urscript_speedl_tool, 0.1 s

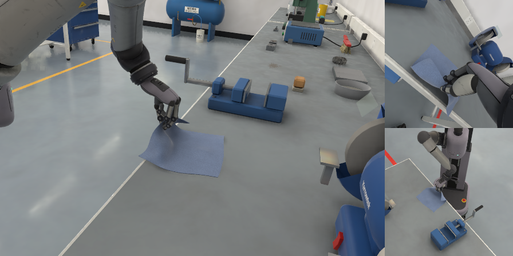R -36 342 692, 1 100 -1, 94 -1 -35, 0, tips 12 32 105, 21 41 105, 4 41 106, -8 36 47. Camera 1197, 4 45 89, 100 -8 0

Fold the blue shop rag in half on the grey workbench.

speedl(in_tool([0.013, -0.041, 0.042, -0.40, -0.02, -0.09]), a=5)
rq_move(255)
set_thumb([0.000, 0.000, 0.000])
set_index([0.000, 0.000, 0.000])
set_middle([0.000, 0.000, 0.000])
set_ring([0.000, 0.000, 0.000])
